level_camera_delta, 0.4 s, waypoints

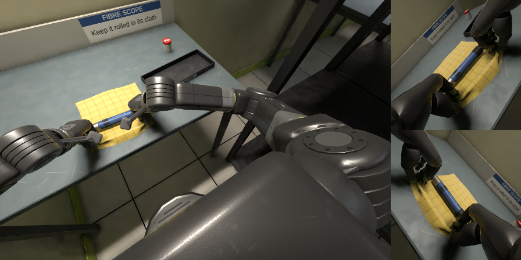R -162 485 316, 0 100 0, -79 0 61, 0, tips 15 37 125, 21 49 125, 4 50 126, -13 47 122, -28 51 110. L -309 486 225, 0 100 0, 22 0 -98, 0, tips 15 -37 125, 21 -52 126, 4 -50 125, -12 -50 122, -28 -50 109. Base. Camera 1323, 4 86 50, 100 -4 0

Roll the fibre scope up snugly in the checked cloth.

R497473503500500500501t501513497i499494498m500495499r500500500l501498500 L497474503500500500500t501493499i500504499m500504499r500503500l500501500 B500500500
